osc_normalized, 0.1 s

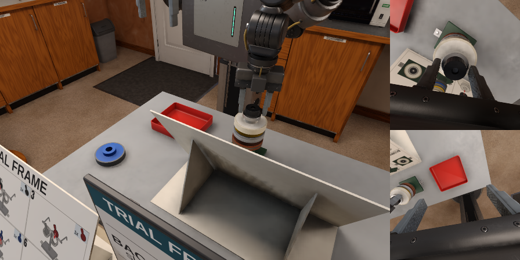R 455 42 370, 0 0 -100, 0 -100 0, 110. L 394 329 174, 0 0 -100, -47 88 0, 52. Camera 921 571 553, -59 -50 -63, -65 76 1

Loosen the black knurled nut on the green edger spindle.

[0.000, 0.000, 0.000, 0.000, 0.000, 0.000, -1.00, -0.005, -0.001, -0.001, 0.000, 0.000, 0.000, 0.79]
